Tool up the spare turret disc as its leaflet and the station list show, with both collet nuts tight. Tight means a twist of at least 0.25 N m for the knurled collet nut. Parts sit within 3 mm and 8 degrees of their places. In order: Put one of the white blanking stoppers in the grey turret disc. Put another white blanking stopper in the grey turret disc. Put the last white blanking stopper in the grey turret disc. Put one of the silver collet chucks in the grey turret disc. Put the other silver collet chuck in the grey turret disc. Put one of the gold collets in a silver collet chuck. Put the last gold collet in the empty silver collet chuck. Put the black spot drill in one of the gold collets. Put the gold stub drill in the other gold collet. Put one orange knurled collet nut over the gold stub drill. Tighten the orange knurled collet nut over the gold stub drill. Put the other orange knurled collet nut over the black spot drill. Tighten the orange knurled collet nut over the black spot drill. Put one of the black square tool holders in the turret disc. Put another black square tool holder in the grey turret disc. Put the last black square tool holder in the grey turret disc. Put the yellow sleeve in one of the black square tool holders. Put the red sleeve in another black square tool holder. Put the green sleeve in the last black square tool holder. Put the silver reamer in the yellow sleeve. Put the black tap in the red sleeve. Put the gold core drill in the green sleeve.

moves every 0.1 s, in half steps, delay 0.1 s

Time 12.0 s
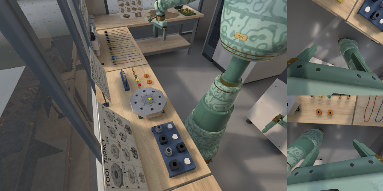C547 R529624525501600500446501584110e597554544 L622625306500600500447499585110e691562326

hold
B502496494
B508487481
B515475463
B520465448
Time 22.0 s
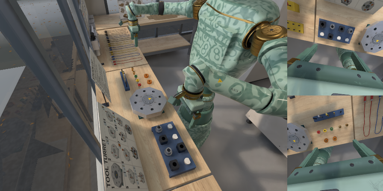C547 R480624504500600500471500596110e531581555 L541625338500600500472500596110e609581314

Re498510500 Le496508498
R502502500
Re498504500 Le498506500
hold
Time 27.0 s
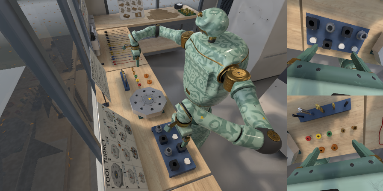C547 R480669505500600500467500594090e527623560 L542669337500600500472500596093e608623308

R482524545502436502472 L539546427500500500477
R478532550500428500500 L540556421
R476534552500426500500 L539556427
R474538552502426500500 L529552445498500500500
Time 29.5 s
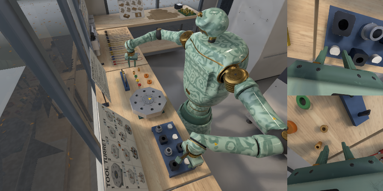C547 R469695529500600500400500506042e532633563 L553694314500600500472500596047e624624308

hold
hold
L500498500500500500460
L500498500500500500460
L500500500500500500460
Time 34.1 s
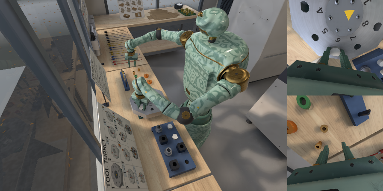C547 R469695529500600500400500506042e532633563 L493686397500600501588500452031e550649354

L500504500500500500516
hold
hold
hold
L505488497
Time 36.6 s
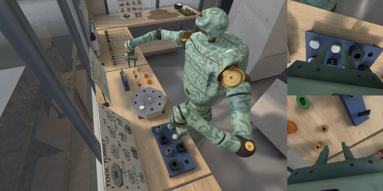C547 R469695529500600500400500506042e532633563 L543688349500600500528500404047e605651316

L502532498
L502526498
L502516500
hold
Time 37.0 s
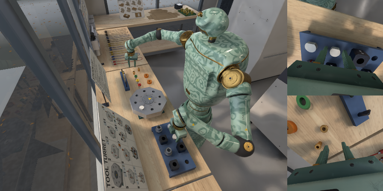C547 R469695529500600500400500506042e532633563 L543695348500600500528500404047e606655317

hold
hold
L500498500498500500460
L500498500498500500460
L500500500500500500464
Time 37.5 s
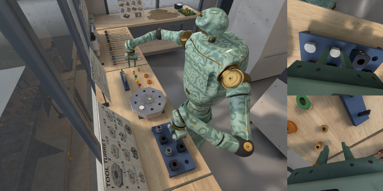C547 R469695529500600500400500506042e532633563 L543695348500600499528499404031e606655317

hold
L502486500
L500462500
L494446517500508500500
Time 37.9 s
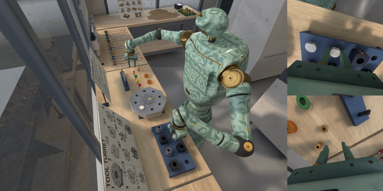C547 R469695529500600500400500506042e532633563 L543693348500600500528500404031e606655317

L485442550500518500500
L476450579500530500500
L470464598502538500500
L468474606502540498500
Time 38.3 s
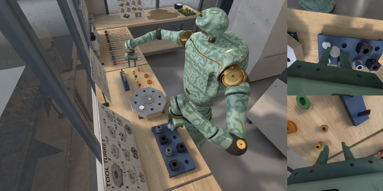C547 R469695529500600500400500506042e532633563 L539682360500600499512499401031e595649316

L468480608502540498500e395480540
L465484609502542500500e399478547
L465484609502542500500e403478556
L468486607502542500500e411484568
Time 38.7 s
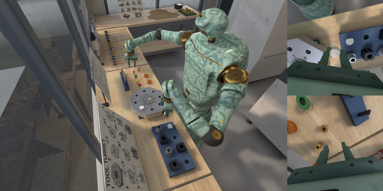C547 R469695529500600500400500506042e532633563 L532678383501600499482499402031e573645325

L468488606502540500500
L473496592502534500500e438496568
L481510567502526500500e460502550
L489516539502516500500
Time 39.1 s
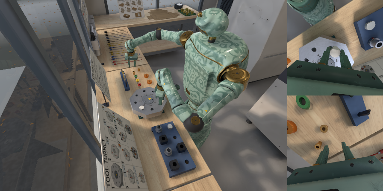C547 R469695529500600500400500506042e532633563 L525677403501600499456499410031e556642340

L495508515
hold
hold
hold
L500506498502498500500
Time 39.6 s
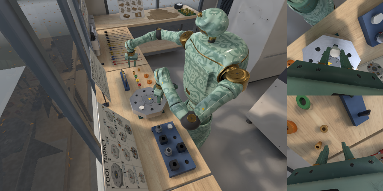C547 R469695529500600500400500506042e532633563 L524678407501600499452500412031e553643344

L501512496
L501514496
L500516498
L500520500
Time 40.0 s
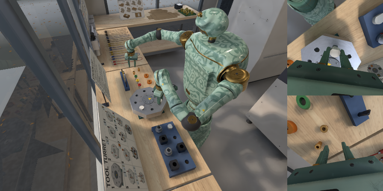C547 R469695529500600500400500506042e532633563 L524681406501600500453501412031e554645343

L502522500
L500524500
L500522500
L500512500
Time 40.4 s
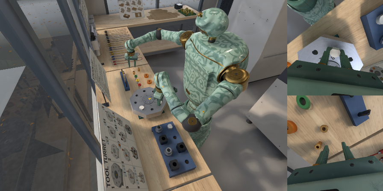C547 R469695529500600500400500506042e532633563 L524685406501600500453501412031e556649344

L500504500
hold
hold
L500504500500500498516
hold
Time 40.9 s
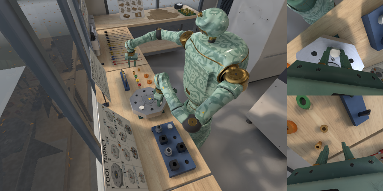C547 R469695529500600500400500506042e532633563 L524687406501600500453501412031e556650344

hold
hold
L501490496500498500500
L502466490500494500500
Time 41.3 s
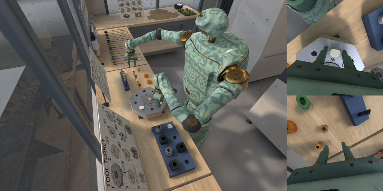C547 R469695529500600500400500506042e532633563 L524687406501600500453501412047e556650344

L512458466500480500500
L526472428500460500500e541474435
L535494401500446500500
L537508389500440500500
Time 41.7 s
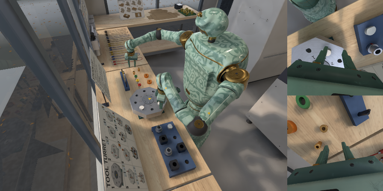C547 R469695529500600500400500506042e532633563 L528680396501600500472500404047e559644336

L537514389500440500500
L538520394498442500500
L531524409498450500500
L521530433498464500500
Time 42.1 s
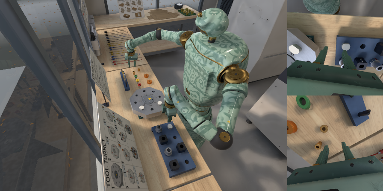C547 R469695529500600500400500506042e532633563 L535684373500600500515500401047e580642320

L513526462498478500500
L507512485
L503502497
hold
